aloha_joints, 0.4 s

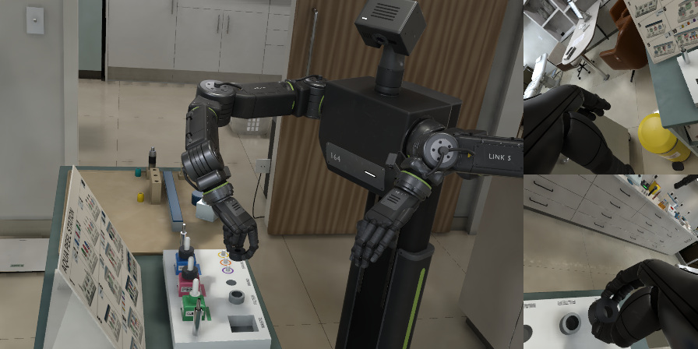R joints 92 14 -99 70 128 -63 -64, 520 56 160, 0 0 -100, -33 94 0, 26, tips 13 19 104, 20 58 105, 5 58 105, -9 36 47, -19 35 43. L joints -3 105 15 123 86 -62 42, 454 343 290, 0 0 -100, -100 0 0, 81, tips 13 10 103, 18 -89 104, 3 -90 105, -11 -90 102, -24 -88 86. Torso joints 785. Base. Camera 1292 940 836, -62 -68 -39, -76 64 11
[-0.053, 1.834, 0.264, 2.153, 1.493, -1.085, 0.728, 1.00, 0.013, 0.010, 0.103, 0.018, -0.089, 0.104, 0.003, -0.090, 0.105, -0.011, -0.090, 0.102, -0.024, -0.088, 0.086, 1.605, 0.239, -1.723, 1.221, 2.228, -1.097, -1.116, 0.32, 0.013, 0.019, 0.104, 0.020, 0.058, 0.105, 0.005, 0.058, 0.105, -0.009, 0.036, 0.047, -0.019, 0.035, 0.043, 0.785, 0.000, 0.000, 0.000]

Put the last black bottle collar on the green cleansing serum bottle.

[-0.059, 1.838, 0.266, 2.150, 1.494, -1.081, 0.727, 1.00, 0.013, 0.010, 0.103, 0.018, -0.089, 0.104, 0.003, -0.090, 0.105, -0.011, -0.090, 0.102, -0.024, -0.088, 0.086, 1.604, 0.237, -1.723, 1.215, 2.229, -1.099, -1.119, 0.13, 0.014, 0.033, 0.101, 0.019, 0.051, 0.103, 0.005, 0.051, 0.103, -0.009, 0.037, 0.047, -0.018, 0.035, 0.043, 0.785, 0.033, 0.094, -0.165]
